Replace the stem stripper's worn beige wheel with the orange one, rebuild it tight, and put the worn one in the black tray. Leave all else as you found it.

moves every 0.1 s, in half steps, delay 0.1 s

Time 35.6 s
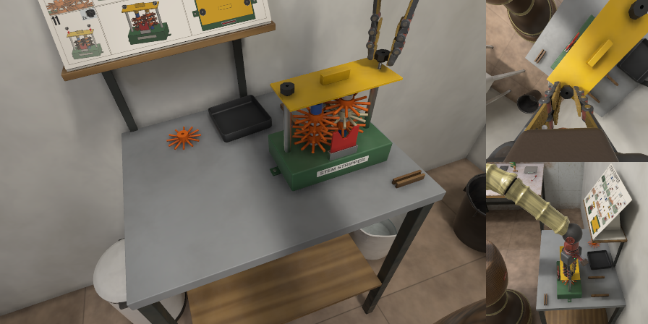C545 R561573392499600501413499549026e567448301

hold
hold
R502472493
R502450482
R498450467
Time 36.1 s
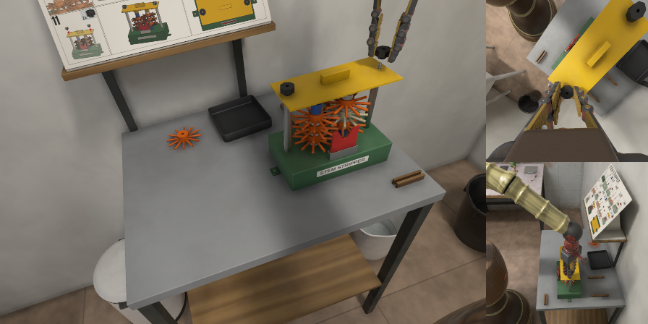C545 R561570391499600501413499549026e567447300

R496478448
R494510432
R493538419500502500500
R492562416498512501500
R493574419498526501500
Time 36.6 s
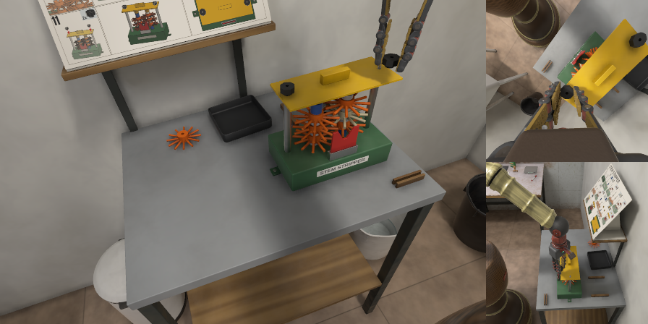C545 R560571375500600501413499550026e567441289

R495584431498534501500
R496592439500538500500
R497596452500538500500
R496598461500538500500
R498600471500540500500
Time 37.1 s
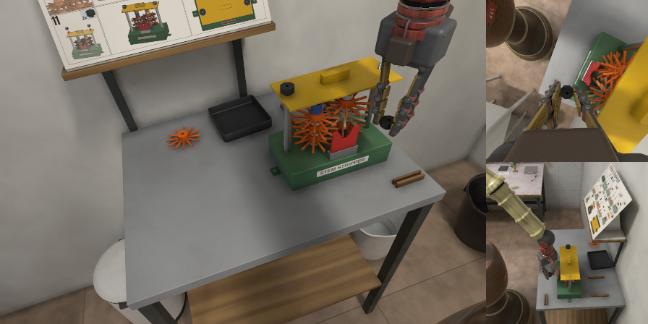C545 R558595360500600500433500574026e565445290

R499602475500540500500
R501604480503538501500
R503604484503538501500
R503588490502532499500
R502568495502522499500
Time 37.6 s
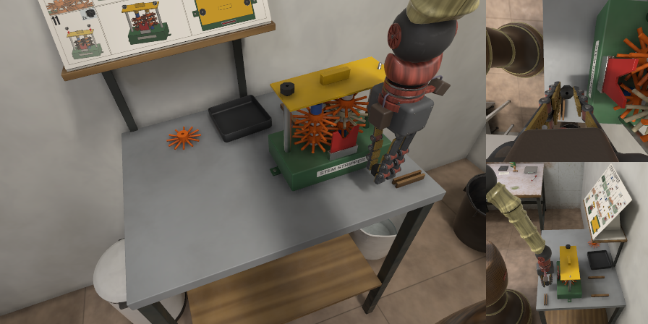C545 R558622355500600500463500593026e564459304

R500544500
R499528498
R499510498
R501502497500502500500
hold
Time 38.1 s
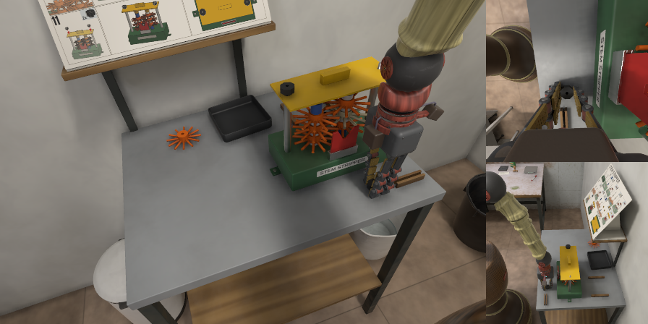C545 R558632355500600501469499595026e563466311

hold
R502500499500500500518
hold
hold
hold
hold
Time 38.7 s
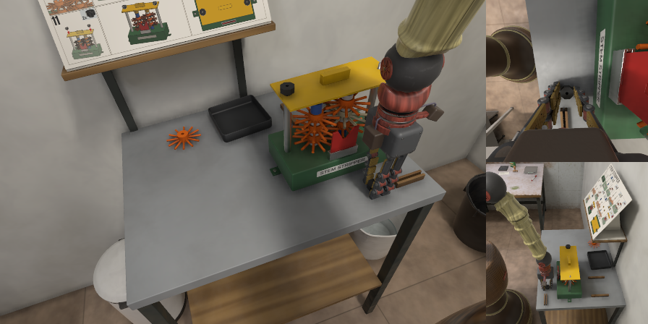C545 R558632355500600501469499595033e563467312

hold
hold
hold
R500470500500506500500
R498442501500520500500
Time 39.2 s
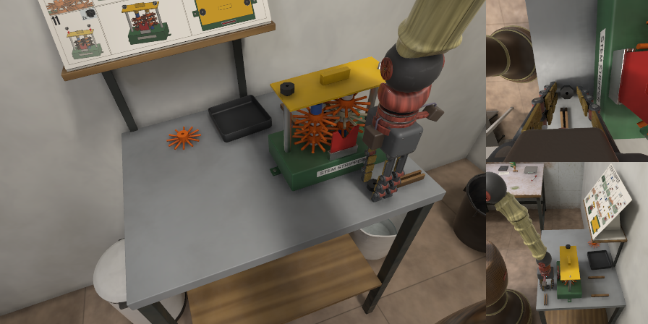C545 R558632355500600501470500595045e563467311

R499416503501556502500
R501408497500592500500
R503402501500612500500
R500402500498616501500
R498402501498616501500
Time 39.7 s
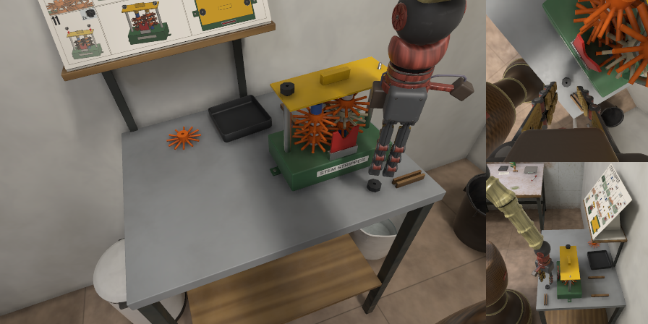C545 R559610355500600502536498593045e564454299

R495404504498614501500
R485406506498614501500
R472410511498616501500
R461418517498616501500
R453428522498614501500
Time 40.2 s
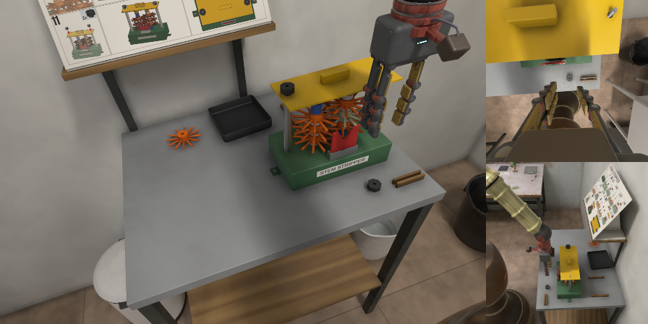C545 R555587356501600501598499518045e564442285

R442436528498614501500
R433442532500614500500
R428446531501614502500
R428448531501616502500
R430448530501616502500
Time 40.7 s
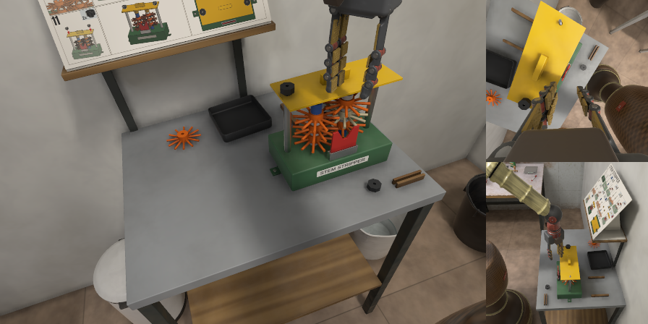C545 R538572364501600500567499426045e559439282

R431450532501614502500
R429458533501612502500
R428470531501610502500
R437498526501600502500
R452526520501590502500
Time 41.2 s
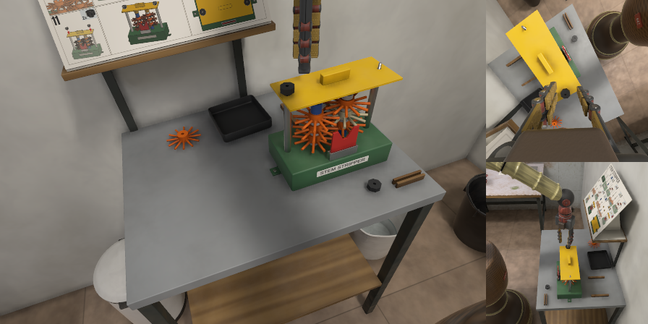C545 R518562372501600500474500404045e552441286

R474554512501584502500
R489566506501576504500
R497558499501548504500
R500540496
R500518496
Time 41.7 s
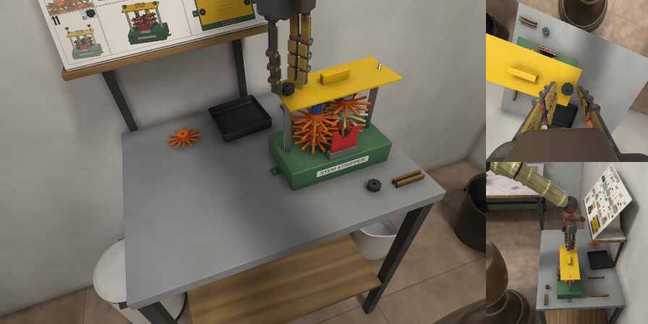C545 R512576375499600500424499435045e547447295

Re491498521
R502496499
hold
hold
hold
hold
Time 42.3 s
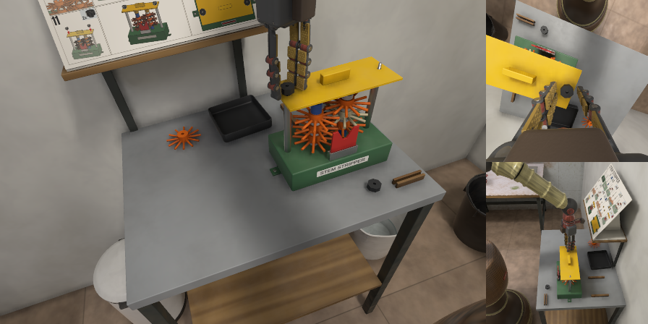C545 R512578375499600500424499435045e546447296

R504496499
hold
R504496499
hold
hold
R504496499500500500473
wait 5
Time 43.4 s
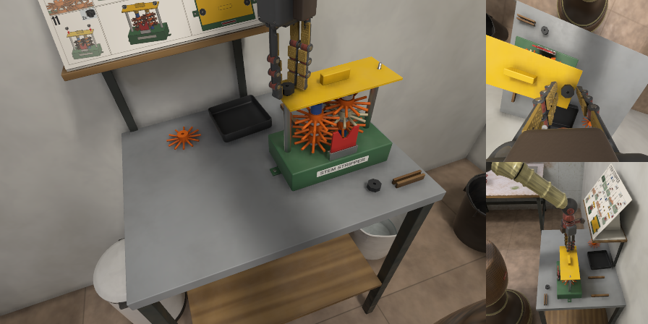C545 R512578375499600500424499435039e547447296

hold
hold
hold
hold
hold
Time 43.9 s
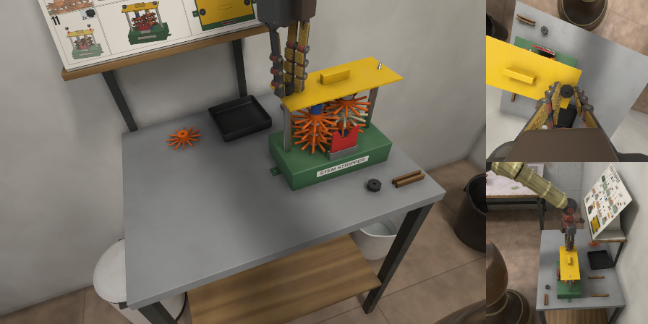C545 R512578375499600500424499435027e547447296

hold
R504496499500474500500
R504496499502428499500
R506498498502390499500
R506498498502376499500
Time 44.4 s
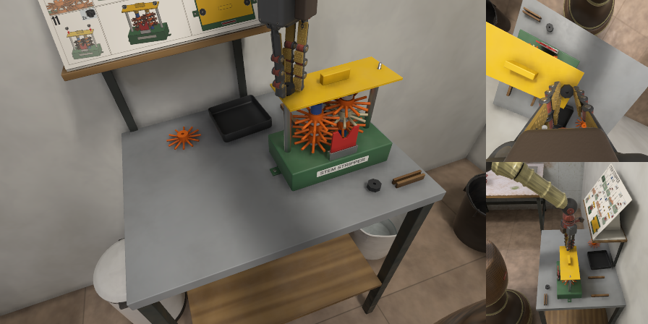C545 R512578375499600500440499420027e547447296

R506498498502374499500
R506498498502376499500
R506498500502376499500
R506498500502374499500
R506498500502374499500
